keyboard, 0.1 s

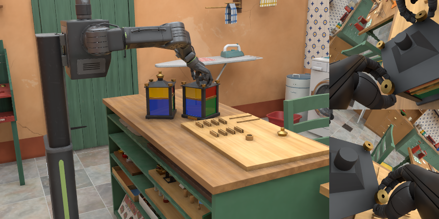R 182 378 1831, 0 100 -1, 100 0 7, 26, tips 11 20 104, 20 58 105, 5 60 105, -8 34 49, -18 33 45. L 170 378 2008, -2 100 2, -90 -3 43, 27, tips 13 -19 104, 20 -60 106, 5 -59 105, -8 -34 49, -18 -35 44. Base. Camera 572, -1 26 96, 100 3 0

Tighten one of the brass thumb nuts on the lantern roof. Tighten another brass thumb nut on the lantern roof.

R> w1 q10 z2 little 0 0 1 L> f1 s1 q10 ring -1 -1 2 little -1 0 1
